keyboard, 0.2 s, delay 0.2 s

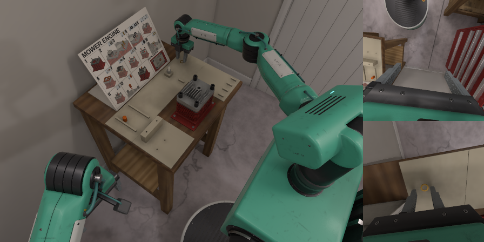R 39 944 1032, -1 100 0, 83 0 -56, 34. L -173 641 170, 0 100 0, -58 0 -82, 110. Base. Camera 971, 4 83 55, 100 -4 0

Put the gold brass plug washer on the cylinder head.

R> f3
